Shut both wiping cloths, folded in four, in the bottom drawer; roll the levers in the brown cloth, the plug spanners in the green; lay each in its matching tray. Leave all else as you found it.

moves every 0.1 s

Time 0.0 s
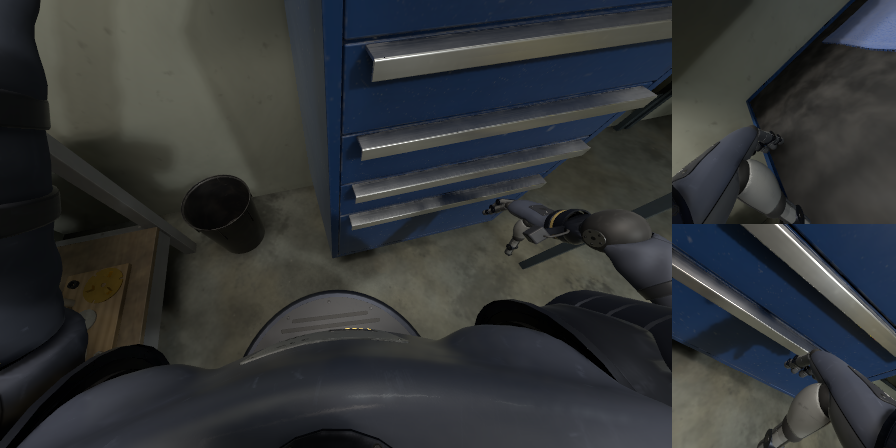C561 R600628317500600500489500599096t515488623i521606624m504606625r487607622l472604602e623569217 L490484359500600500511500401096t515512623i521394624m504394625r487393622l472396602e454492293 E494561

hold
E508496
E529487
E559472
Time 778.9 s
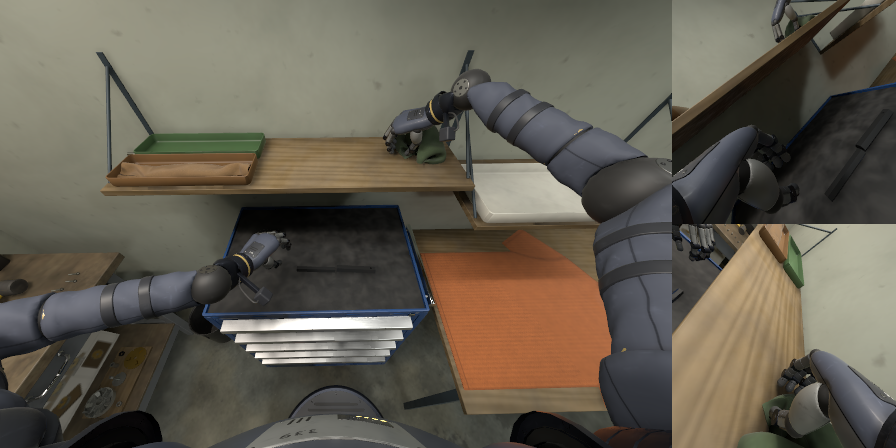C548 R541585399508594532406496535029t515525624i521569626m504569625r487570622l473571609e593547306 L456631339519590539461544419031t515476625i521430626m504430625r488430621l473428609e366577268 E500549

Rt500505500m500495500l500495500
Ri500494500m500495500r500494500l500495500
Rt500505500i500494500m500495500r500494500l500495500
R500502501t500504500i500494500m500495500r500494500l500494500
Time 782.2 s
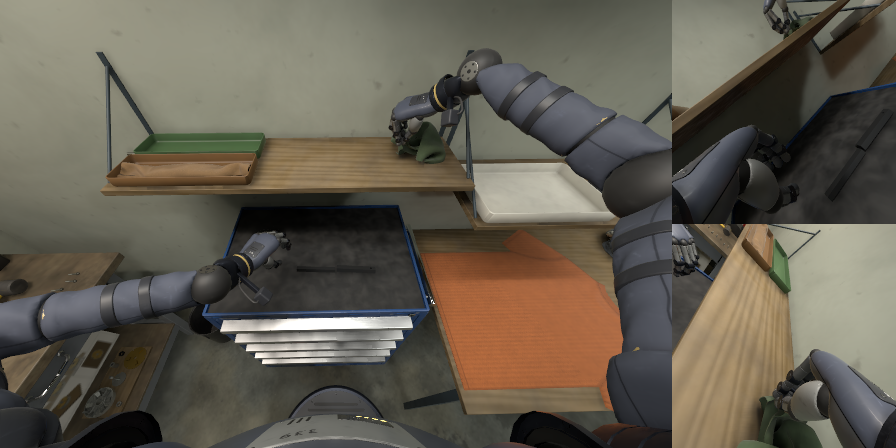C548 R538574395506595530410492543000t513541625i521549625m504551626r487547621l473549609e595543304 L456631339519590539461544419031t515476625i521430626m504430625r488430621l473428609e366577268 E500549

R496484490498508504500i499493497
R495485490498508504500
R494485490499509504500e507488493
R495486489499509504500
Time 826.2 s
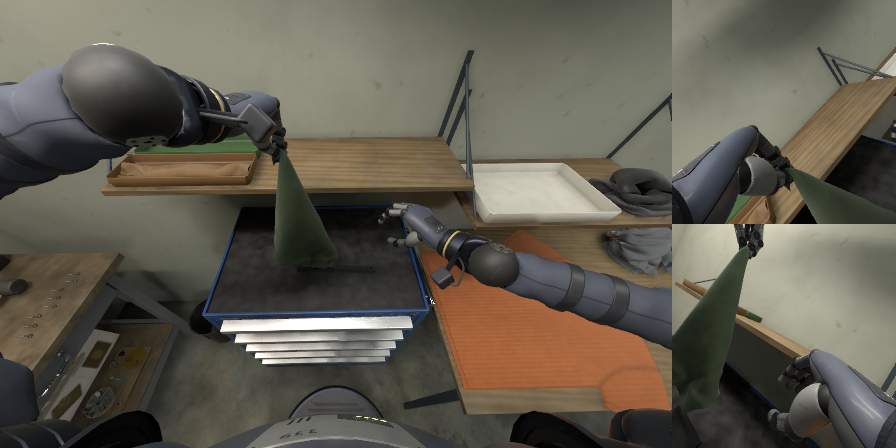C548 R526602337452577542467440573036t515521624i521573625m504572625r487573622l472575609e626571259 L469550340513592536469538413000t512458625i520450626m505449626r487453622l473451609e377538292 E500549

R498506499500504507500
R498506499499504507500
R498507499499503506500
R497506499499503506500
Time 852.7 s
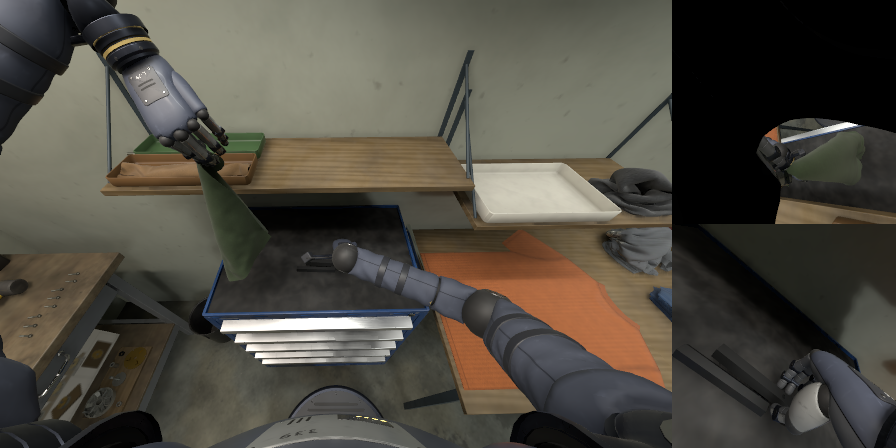C548 R497664353500600501499499600020t516529624i521565625m504564625r487559622l472561609e569609290 L438551336513592536451474583000t511458625i520450625m505448626r487453622l473451609e378538292 E500549

hold
hold
R500500500
hold
Rt500506498i500496499
hold
R500500500
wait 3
Rt499504499i500497499m500498499
Rt500501500i500499500m500499500
Rt500499500i500501500m500501500r500501500l500501500
Rt500498500i500503500m500503500r500503500l500503500
Rt500497500i500504500m500504500r500504500l500504500
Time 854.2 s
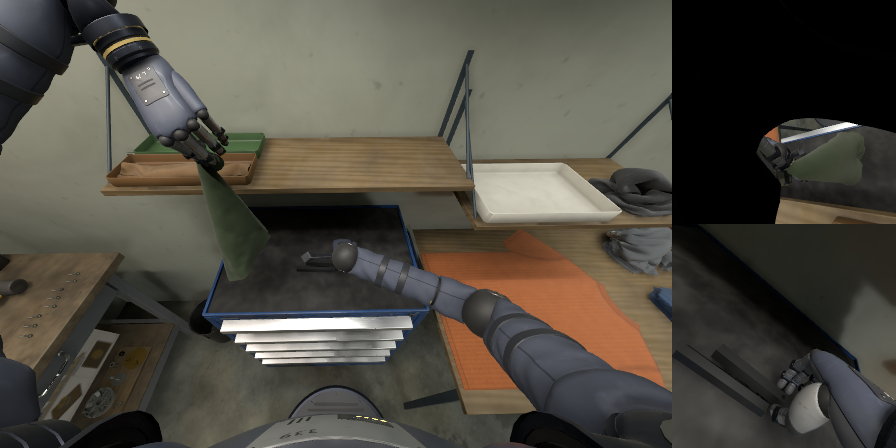C548 R497664353500600501499499600023t516528624i521566625m504565625r487560622l472563609e569609290 L438551336513592536451474583000t511458625i520450625m505448626r487453622l473451609e378538292 E500549

Rt500496500i500505500m500505500r500505500l500505500
Ri500503500m500504500r500505500l500505500
Rr500509500l500508500
Rr500507500l500506500
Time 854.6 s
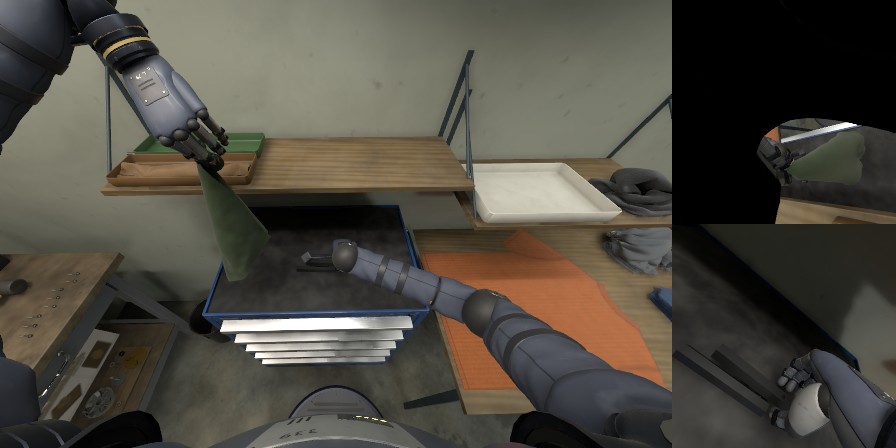C548 R497664353500600501499499600031t516524624i521570625m504570625r487567622l472569609e569609290 L438551336513592536451474583000t511458625i520450625m505448626r487453622l473451609e378538292 E500549

Rt499499500
R501500500
R503501500
R507502499500499501500
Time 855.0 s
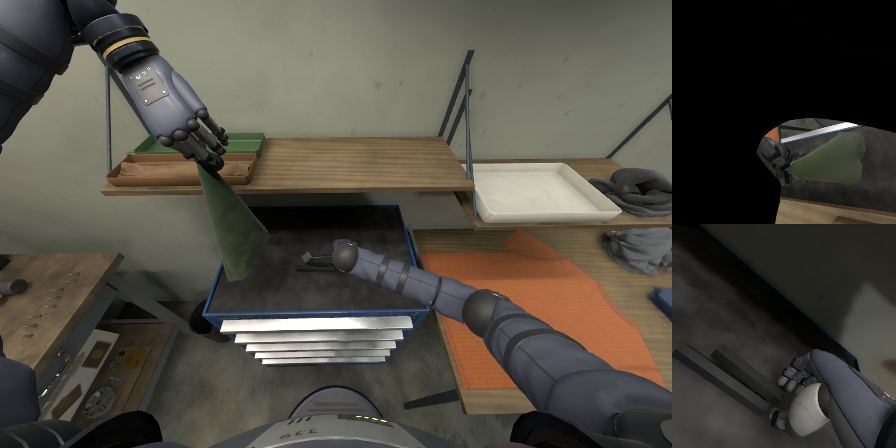C548 R497664353500600501499499600032t515524624i521570625m504570625r487571622l472573609e569609289 L438551336513592536451474583000t511458625i520450625m505448626r487453622l473451609e378538292 E500549

R512502498
R516501498
R517500498
R517500498
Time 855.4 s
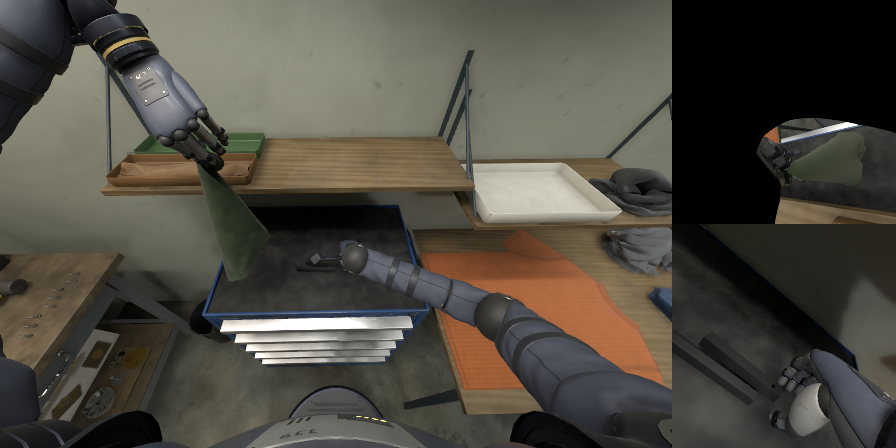C548 R503665352499600501498499600032t515523624i521570625m504570625r487571622l472573609e575609287 L438551336513592536451474583000t511458625i520450625m505448626r487453622l473451609e378538292 E500549

R512500498500501500500
R508500498
hold
hold
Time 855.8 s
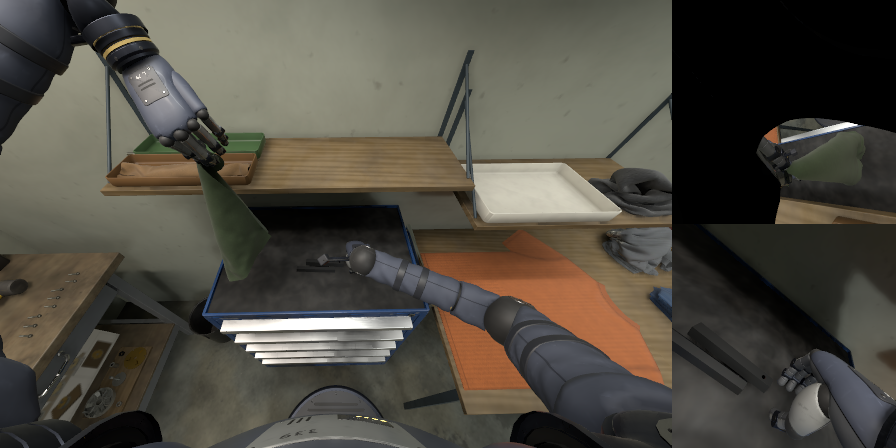C548 R507664352499600501499499600032t515523624i521570625m504570625r487571622l472573609e578609286 L438551336513592536451474583000t511458625i520450625m505448626r487453622l473451609e378538292 E500549

R500500500t500501500m500499500r500498500l500499500
Rt500505500i500496500m500495500r500494500l500495500
hold
Rt500504500i500495500m500495500r500494500l500495500
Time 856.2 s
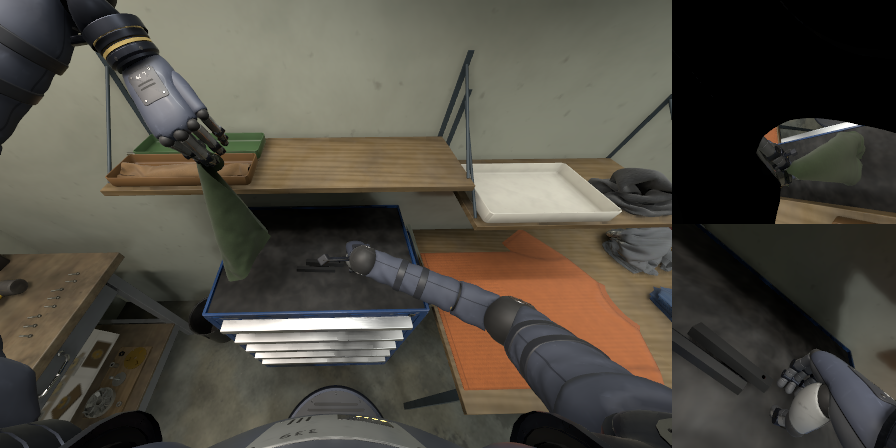C548 R507665352499600501499499600024t515528624i521567625m504566625r487566622l472569609e578609286 L438551336513592536451474583000t511458625i520450625m505448626r487453622l473451609e378538292 E500549

Rt500503500i500495500m500495500r500494500l500494500
Rt500503500i500495500m500495500r500494500l500494500
Rt500504500i500495500m500495500r500494500l500494500
Ri500495500m500495500r500494500l501494500
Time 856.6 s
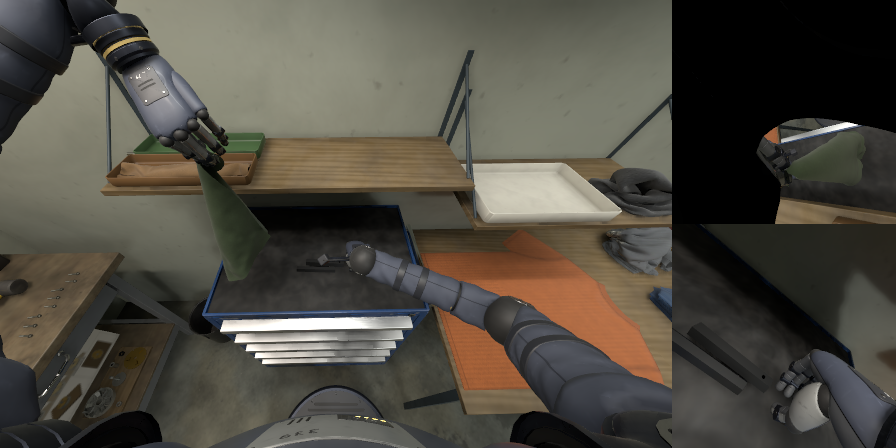C548 R507665352499600501499499600014t515531624i521561625m504560626r487559622l472561609e578609286 L438551336513592536451474583000t511458625i520450625m505448626r487453622l473451609e378538292 E500549

Rt500504500i500495500m500495500r500494499l501494500
Rt500504500i500495500m500494500r500494499l500494500
Rt500504500i500495500m500494500r500495500l500495500
Rt500504500i500495500m500495500
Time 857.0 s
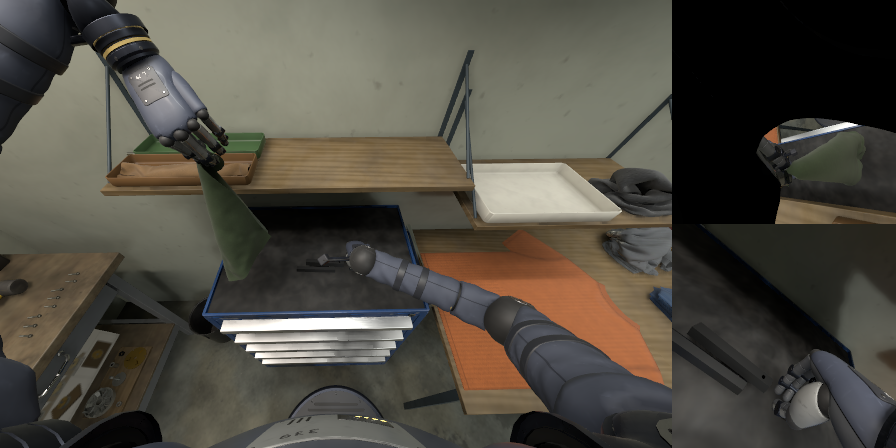C548 R507665352499600501499499600003t515536624i521555626m504553626r487552622l472554610e578609286 L438551336513592536451474583000t511458625i520450625m505448626r487453622l473451609e378538292 E500549

Rt500504500i500495500
Rt500504500
Rt500505500
Rt500502500
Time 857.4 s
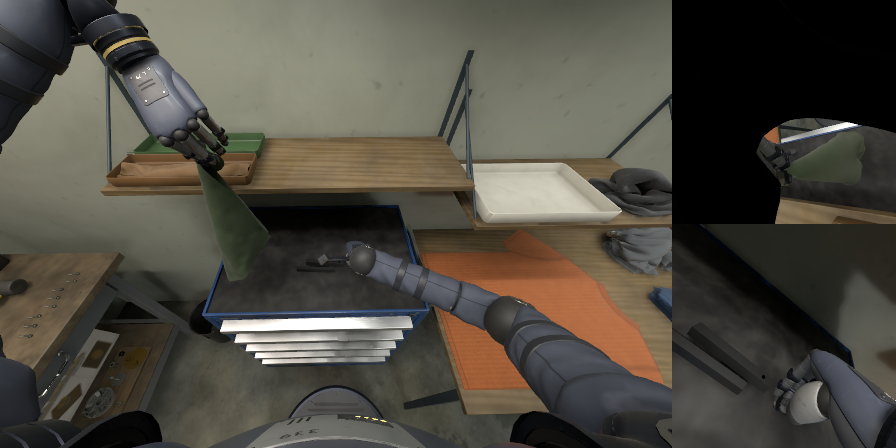C548 R507665352499600501499499600000t515540625i521552626m504551626r487551622l472553610e578609286 L438551336513592536451474583000t511458625i520450625m505448626r487453622l473451609e378538292 E500549

Rt500505498i500496498m500498499
R499500499t501509496i499493497m501497498
R496500499t501514495i499491497m501496498
R493500500i499492497
R490500501
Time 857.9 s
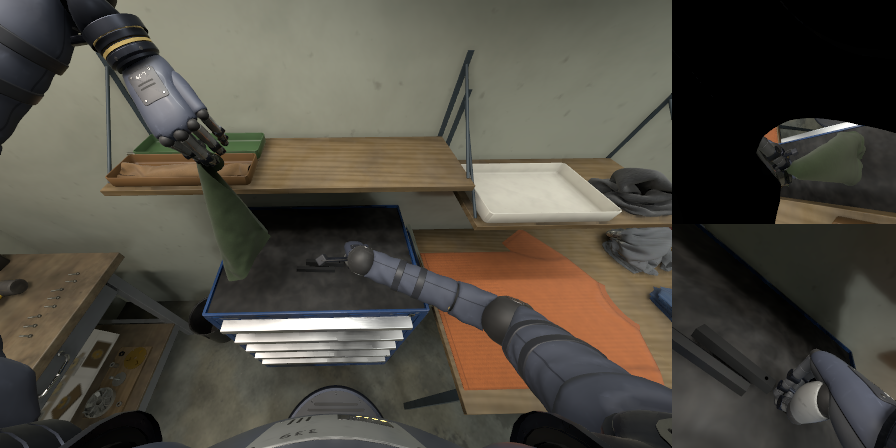C548 R505665351499600501499499600000t515543624i521551626m505549625r487551622l472553610e577609286 L438551336513592536451474583000t511458625i520450625m505448626r487453622l473451609e378538292 E500549

R488499500
R487499499
R488500500
R488500500e490499505
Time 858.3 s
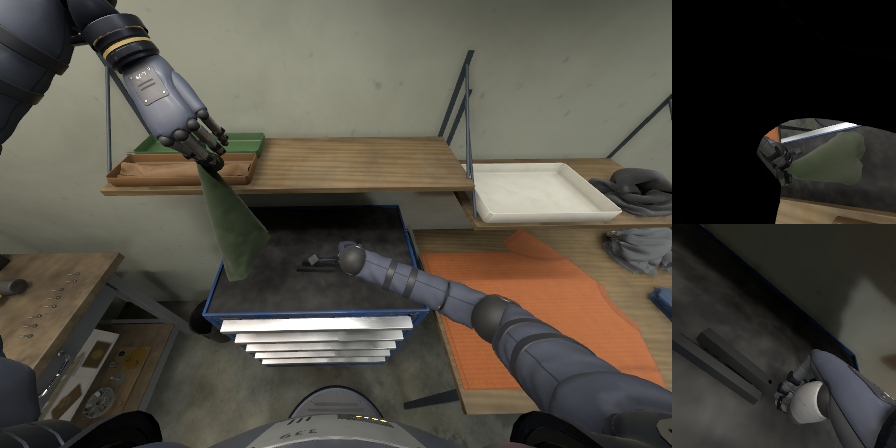C548 R500664352500600501499499600000t514542624i521549625m505549625r487551622l472553610e572610287 L438551336513592536451474583000t511458625i520450625m505448626r487453622l473451609e378538292 E500549

R490500500
R492499500500501500500
R495500500
hold
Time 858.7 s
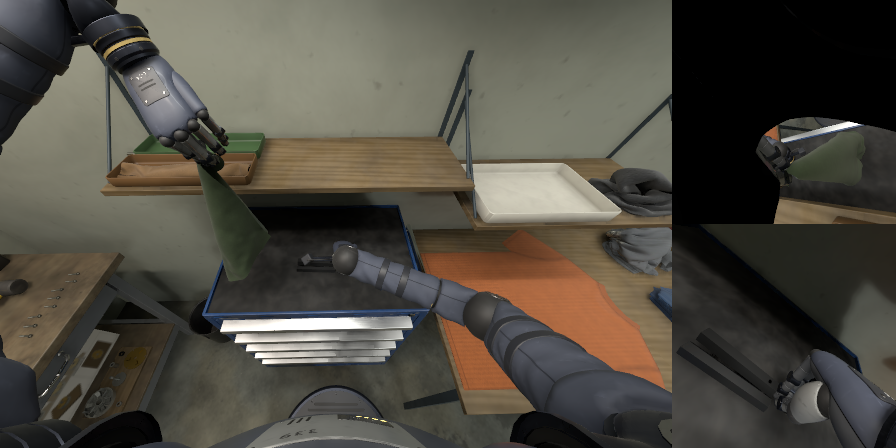C548 R497665352500600501500499600000t514542624i521549625m505549625r487551622l472553610e569610289 L438551336513592536451474583000t511458625i520450625m505448626r487453622l473451609e378538292 E500549

hold
hold
hold
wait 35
R504493497501500500500t502510496i500499499m500500499r500502500l500501500 L503500500
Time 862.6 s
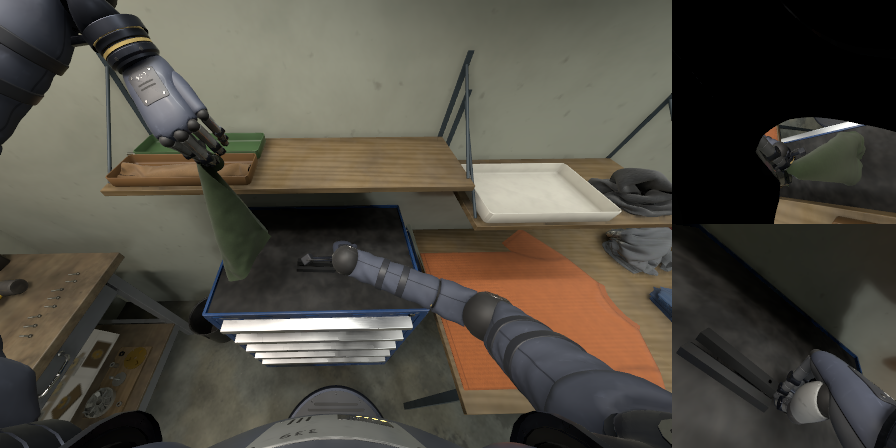C548 R497665352500600501500499600000t514542624i521549625m505549625r487551622l472553610e569610289 L438551336513592536451474583000t511458625i520450625m505448626r487453622l473451609e378538292 E500549

R507486495503500500500t501497499i500508501m499511501r500511501l498510501 L505500500
R508481493504500502500t501480501i501522502m499522502r500522500l500517501 L508500500
R507478491505501505500t501475501i501526500m500522501r500524500l499522500 L511499500
R505478490507502508500i500521499l501516499 L513499500
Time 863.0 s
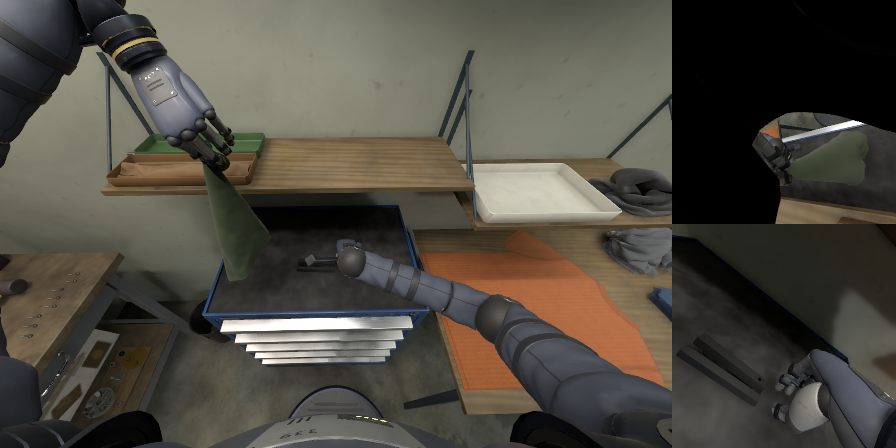C548 R499657349496600507501493600026t515526625i521566627m504568626r487571622l472570611e575610286 L441551336513592536451474583000t511458625i520450625m505448626r487453622l473451609e379538294 E500549

R502480490508503511500i500511498m500510499l501510499 L514499500
R500483490507503512500e517503486 L514500500
R500485491507503513500e516503486 L513500500
R500487491508503513500i500501500e514505483 L511500500
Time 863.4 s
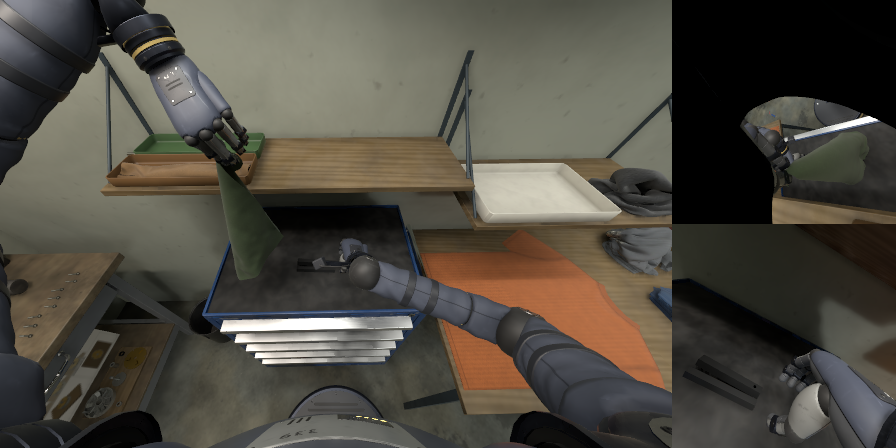C548 R499649345480596518507483598046t515516625i521577625m504578625r487578622l472580610e582611280 L447551336513592536451474583000t511458625i520450625m505448626r487453622l473451609e382538296 E500549

R499488491508503513500e512506481 L510499500
R499489490508503513500e510507481 L509499500
R499490490508503512500 L507500500
R498490490508503512500 L504500500
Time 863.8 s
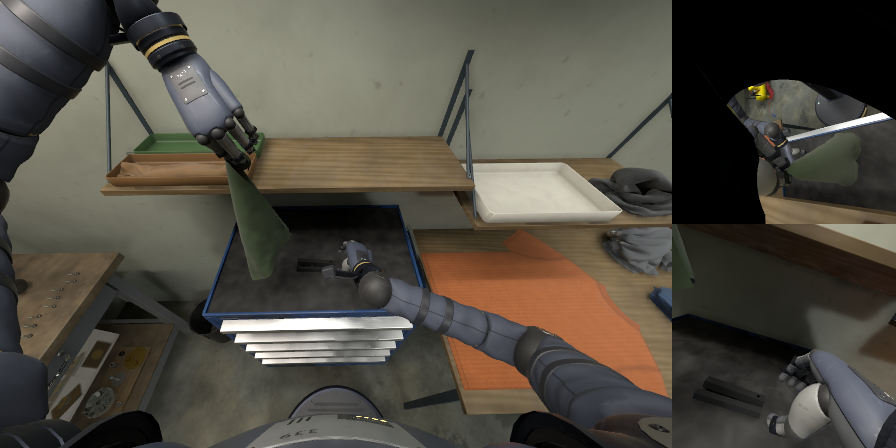C548 R498643342463588531516473595047t515516625i521578625m504578625r487578622l473580610e587614272 L450551337513592536451474583000t511458625i520450625m505448626r487453622l473451609e384537298 E500549

R498490491508503513500
R498490491508503513500
R497489491508503513500
R496489490508503513500
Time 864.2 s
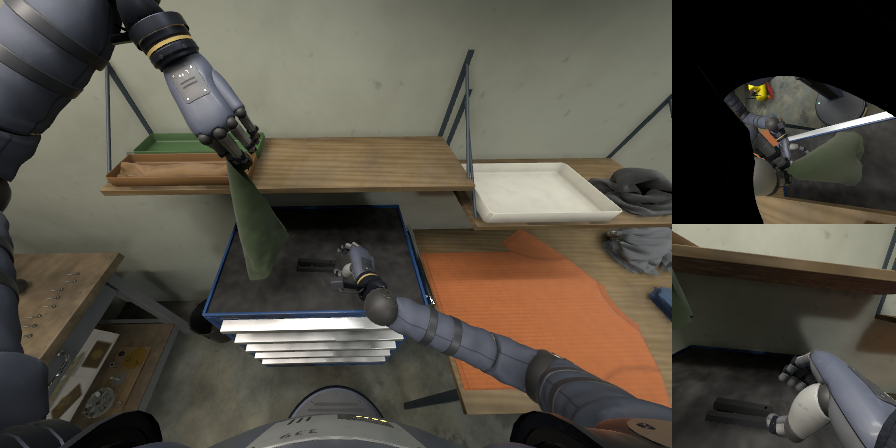C548 R497638338450575543526466590047t515516625i521578625m504578625r487578622l473580610e588618262 L451551337513592536451474583000t511458625i520450625m505448626r487453622l473451609e384537298 E500549

R496490491508503512500
R494490492508503512500e495508482
R491490492508503513500e492508483
R490490492508503513500
